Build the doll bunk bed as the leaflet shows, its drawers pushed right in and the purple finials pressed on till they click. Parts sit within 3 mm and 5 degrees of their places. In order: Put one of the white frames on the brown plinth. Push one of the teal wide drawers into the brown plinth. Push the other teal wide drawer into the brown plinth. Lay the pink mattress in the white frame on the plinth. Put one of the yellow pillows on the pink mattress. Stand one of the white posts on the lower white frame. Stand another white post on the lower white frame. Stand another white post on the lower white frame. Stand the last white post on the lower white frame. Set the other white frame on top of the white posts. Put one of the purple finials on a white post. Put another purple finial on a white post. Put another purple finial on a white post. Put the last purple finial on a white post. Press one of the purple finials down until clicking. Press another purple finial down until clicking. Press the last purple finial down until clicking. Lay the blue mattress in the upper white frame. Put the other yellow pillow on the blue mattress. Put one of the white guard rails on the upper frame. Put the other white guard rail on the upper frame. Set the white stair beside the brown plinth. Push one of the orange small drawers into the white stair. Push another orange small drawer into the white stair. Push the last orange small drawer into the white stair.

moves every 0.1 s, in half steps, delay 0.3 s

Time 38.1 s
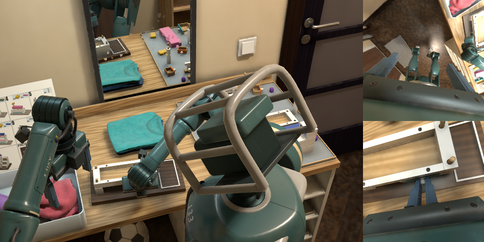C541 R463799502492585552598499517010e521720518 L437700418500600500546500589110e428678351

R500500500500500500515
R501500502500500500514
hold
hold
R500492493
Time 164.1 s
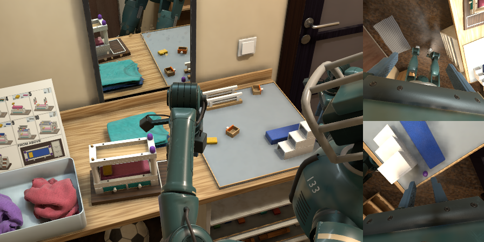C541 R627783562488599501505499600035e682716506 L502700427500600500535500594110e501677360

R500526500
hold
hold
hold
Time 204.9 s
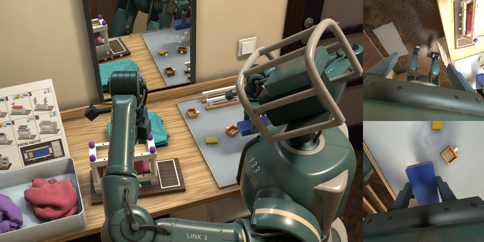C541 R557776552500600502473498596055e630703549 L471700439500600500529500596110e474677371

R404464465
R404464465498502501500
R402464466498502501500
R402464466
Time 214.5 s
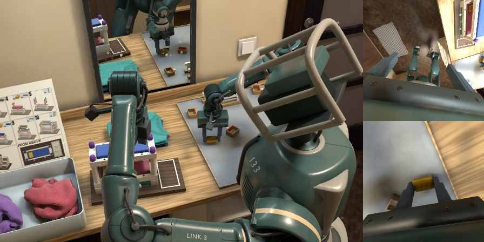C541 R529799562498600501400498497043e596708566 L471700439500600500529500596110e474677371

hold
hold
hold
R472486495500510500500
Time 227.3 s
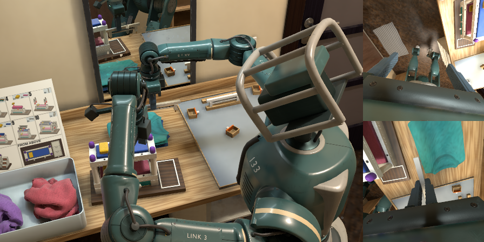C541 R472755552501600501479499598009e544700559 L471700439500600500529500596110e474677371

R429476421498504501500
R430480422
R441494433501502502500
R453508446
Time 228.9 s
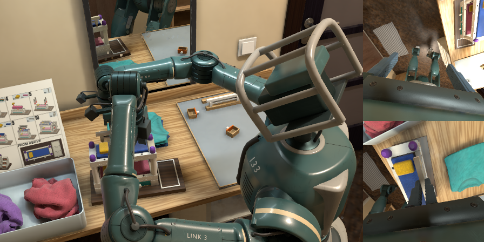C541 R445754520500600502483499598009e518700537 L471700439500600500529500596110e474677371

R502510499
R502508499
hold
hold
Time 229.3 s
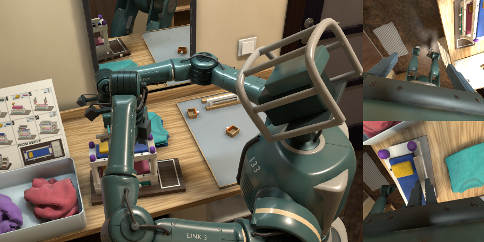C541 R445757520500600501483499599009e518702537 L471700439500600500529500596110e474677371

R500504500500500500517
hold
R500502500
hold
R500486500
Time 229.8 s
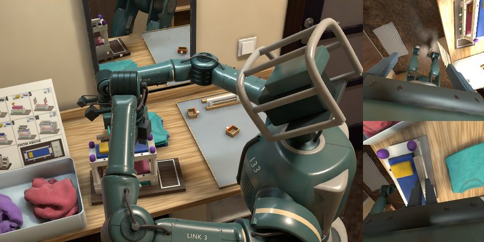C541 R445758520501600502483499599017e518702537 L471700439500600500529500596110e474677371

R500464500
R510450510
R530446529500498500500e530470531
R549462550e544476549
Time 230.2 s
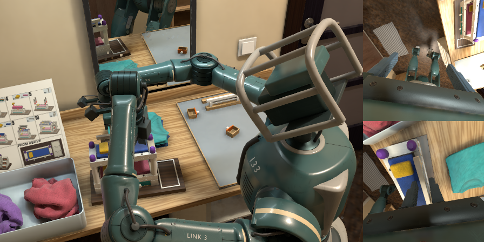C541 R445757520500600502483499599026e518702537 L471700439500600500529500596110e474677371

R565486564500498500500
R573508571499496498500
R577518574499496498500
R577522574
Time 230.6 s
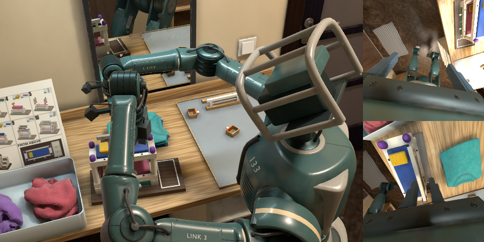C541 R453746528500600502482498598026e528696547 L471700439500600500529500596110e474678371

R574522573500498500500
R574522573500496500500
R576522572
R577520574499498498500
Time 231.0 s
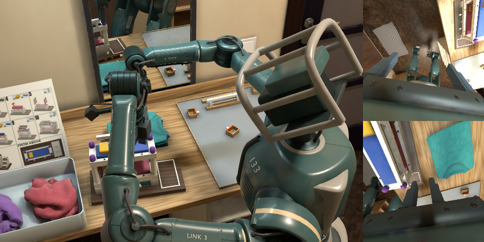C541 R467750542500600501480499598026e540698557 L471700439501600500529500596110e474677371

R574520573499496498500
R573520576
R573522576502498499500
R572522574500498500500
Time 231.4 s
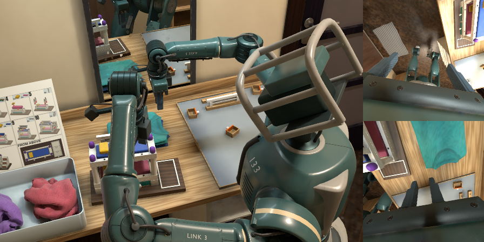C541 R485755559500600501478499597026e562702566 L471700439501600500529500596110e474677371

R572522574500496500500
R573520576
R574518573502498499500
R574518573500498500500
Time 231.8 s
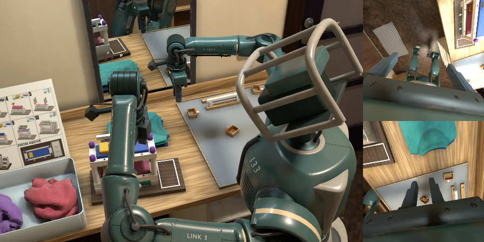C541 R501759575500600501475499597026e577704568 L471700439501600500529500596110e474677371

R576520572500496500500
R577522574
R574522573500498500500
R570526570500498500500
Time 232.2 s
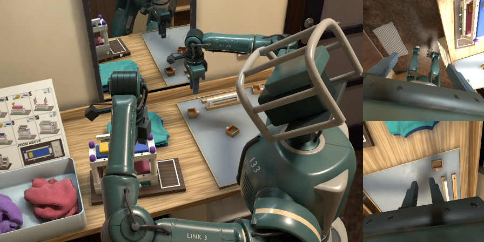C541 R517764591500600501473499596026e589705567 L471700439501600500529500596110e474677371

R567532565502496499500
R560544556
R543556542
R526558525
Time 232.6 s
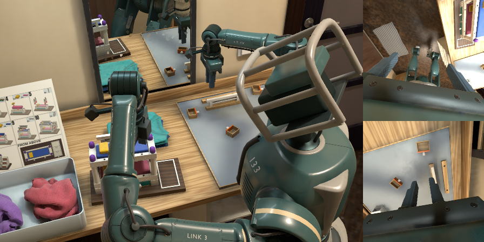C541 R531768605500600501472499596026e595705567 L471700439500600500529500596110e474677371

R510550510500498500500
R501534502
hold
hold
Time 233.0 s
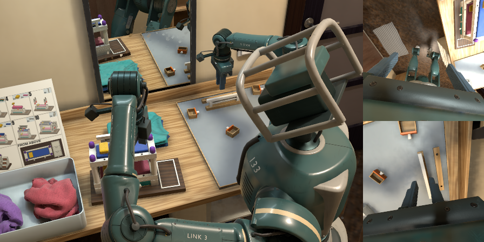C541 R541779614500600501470499596026e596706566 L471700439500600500529500596110e474677371

hold
R499518503
R499536503
R501542502
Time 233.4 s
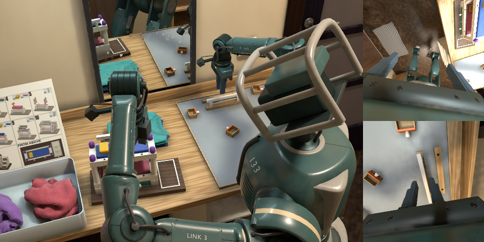C541 R541783615500600501469499595026e594707567 L471700439500600500529500596110e474677371

R500536500
R500530500
R500524500
R500514500
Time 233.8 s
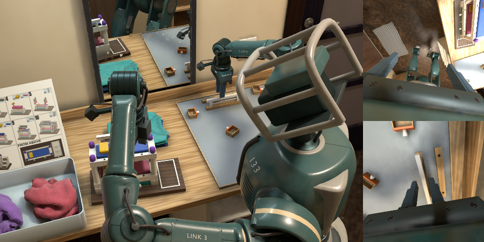C541 R541790615500600501469499595026e592709567 L471700439500600500529500596110e474677371

hold
hold
R500500500500502500474
hold
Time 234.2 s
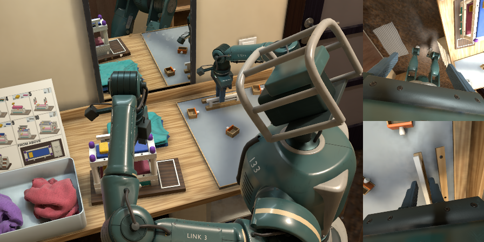C541 R541794615500600501469499595026e590709567 L471700439500600500529500596110e474677371

hold
hold
hold
hold
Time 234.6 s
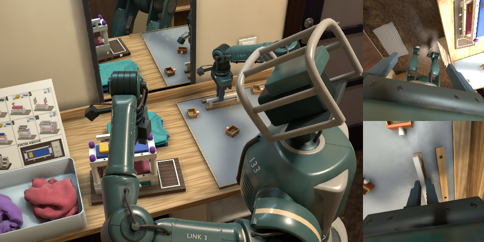C541 R541794615500600501470499595010e590709567 L471700439500600500529500596110e474677371

R500498500
R500490500
R500478500
R500468500
R500462500
R500462500
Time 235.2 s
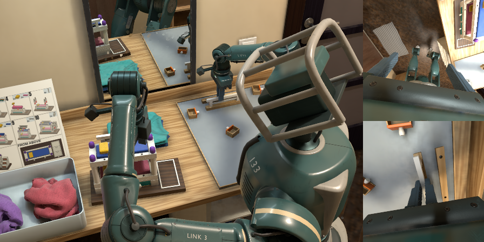C541 R541793615500600501470499595009e591709567 L471700439500600500529500596110e474677371

R500466500
R499478498
hold
hold
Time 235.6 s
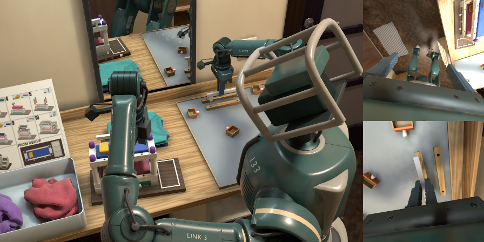C541 R541785615500600501470499595009e594707567 L471700439500600500529500596110e474677371

hold
R494470494
R487442485
R471430466
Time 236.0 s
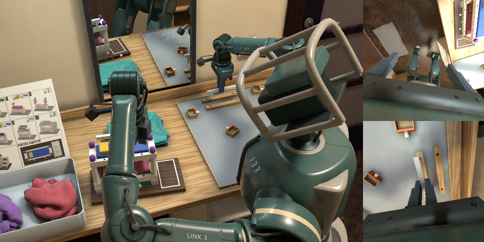C541 R541783615500600501470499595009e594707567 L471700439500600500529500596110e474677371

R459436448500502500500
R446448434
R438460425499502498500
R433466419499502498500
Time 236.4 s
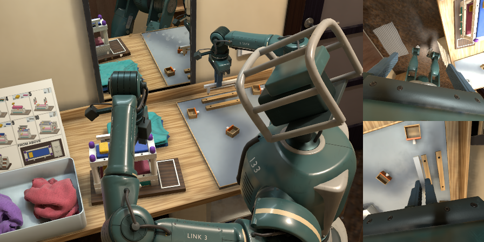C541 R536772610500600502470498596009e596706566 L471700439500600500529500596110e474677371

R431468415498504501500
R432470417
R433472419
R433472419500502500500e447494505 Le500500500
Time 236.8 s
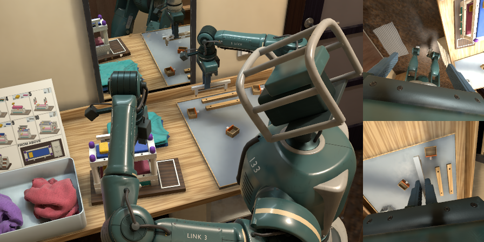C541 R521762591500600502473498596009e592705567 L471700439500600500529500596110e474677371

R433472419e442490503
R431470420500502500500
R433472419498502501500
R433472419498504501500
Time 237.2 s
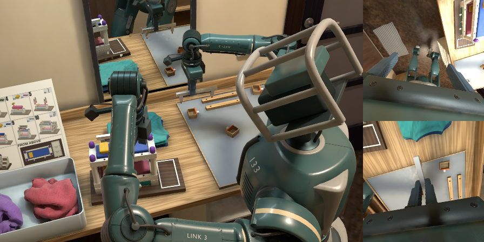C541 R507756573500600502474498597009e581705568 L471700439500600500529500596110e474677371

R432470417
R432470417500502500500
R433470419500502500500e421480478
R434470420500502500500e418482473
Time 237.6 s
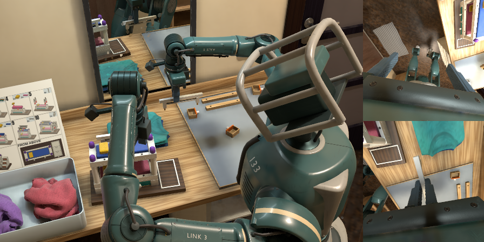C541 R494750558500600501476499597009e570704567 L471700439500600500529500596110e474677371

R433470419500502500500e419484468
R433472419
R433474419500502500500
R433472419500504500500
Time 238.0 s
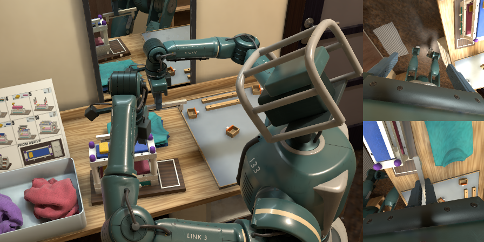C541 R479744540501600501478499597009e552701563 L471700439500600500529500596110e474678371

R434474420
R435480422499502503500
R437492423499502503500
R444514431501502502500
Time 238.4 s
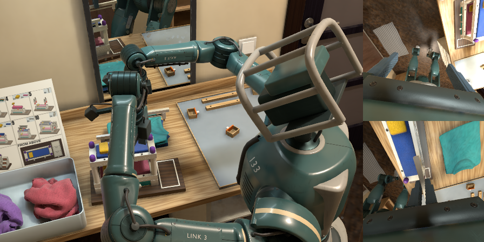C541 R463737521501600501480499598009e530696550 L471700439500600500529500596110e474677371

R452534440500502500500
R465554460500502500500
R482562480
R493554492
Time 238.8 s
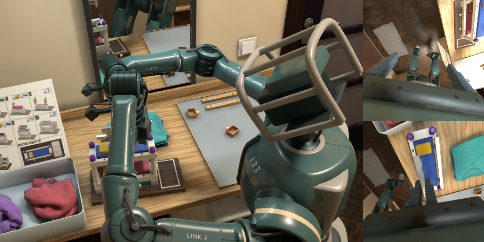C541 R451740505501600501482499598009e518696536 L471700438500600500529500596110e474677371

R498536497
R502516499
hold
R500500500
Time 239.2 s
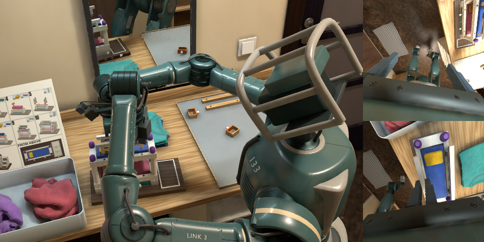C541 R448751503501600502482499598009e516701534 L471700439500600500529500596110e474677371

hold
R500502500
R500508500
R498516501500502500500
R498518501
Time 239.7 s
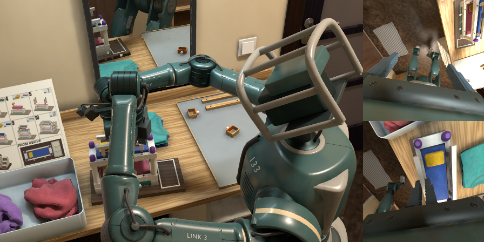C541 R449751502501600501482499598009e516702535 L471700439500600500529500596110e474677371

R500514500
R500512500
R500512500
R500514500
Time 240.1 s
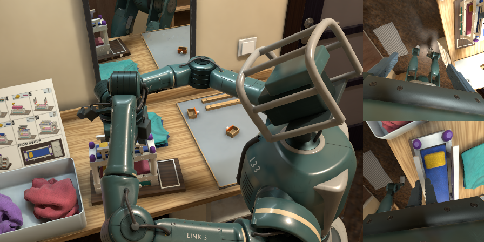C541 R448755503501600501483499598009e516703535 L471700439500600500529500596110e474677371

R500512500
R501508502
hold
hold
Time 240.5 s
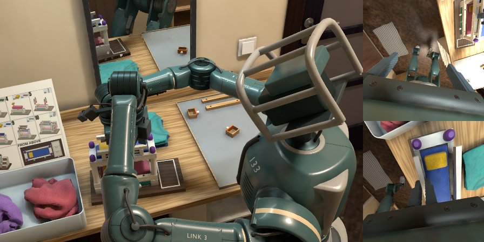C541 R448757503501600501483499599009e516705535 L471700439500600500529500596110e474677371

R500506500500500500514
R500506500500500500509
hold
hold
hold
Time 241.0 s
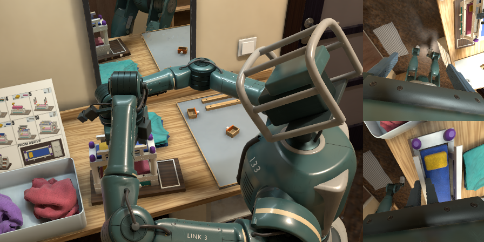C541 R448758503501600501483499599018e516705535 L471700439500600500529500596110e474677371

hold
R500476500500500500538
R500450500
R500426500
R501412497
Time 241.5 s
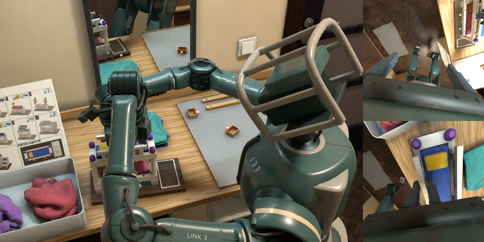C541 R448756503501600501483499599024e516704535 L471700439501600500529500596110e474677371

R501400497
R500406500
R500446500
R500492500
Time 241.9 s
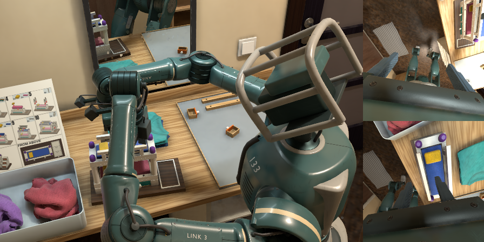C541 R448738502500600501483499599056e516695533 L471700439500600500529500596110e474677371

hold
hold
hold
hold
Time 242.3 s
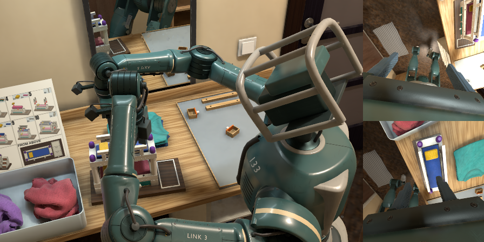C541 R448732502501600501483499598056e515692532 L471700439500600500529500596110e474677371

R500502500 B493501500
B480504501
B466507501
B454509501
B445511500
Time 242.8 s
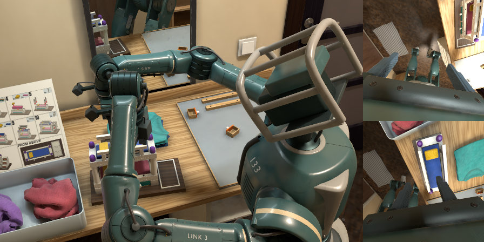C541 R451733501501600501483499598056e518692530 L473701437501600500529500596110e478677370

B441512501
B440512501
B443511501
B450510500
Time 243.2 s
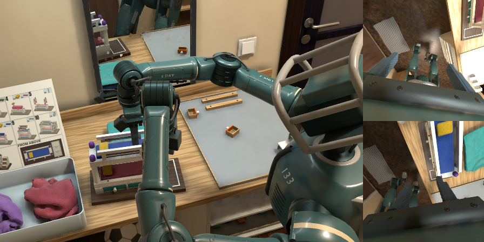C541 R471732490501600501482499598056e538692519 L494700426501600500529500596110e498677359

B458508501
B470506501
B484503500
hold
